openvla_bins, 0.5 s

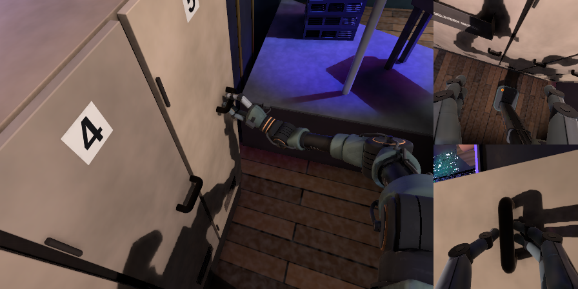R 44 -159 931, -80 -56 23, -10 49 86, 21, tips 0 -19 145, 12 20 146, -12 20 146. L -134 508 104, -23 37 90, 12 -91 41, 126, tips 0 75 145, 12 -74 147, -12 -74 147. Camera 1830, -12 -56 -82

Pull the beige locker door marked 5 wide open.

127 127 129 128 128 128 10 128 134 128 128 123 128 128 124 128 128 128 128 128 128 128 255 128 128 128 128 128 128 128 128 128
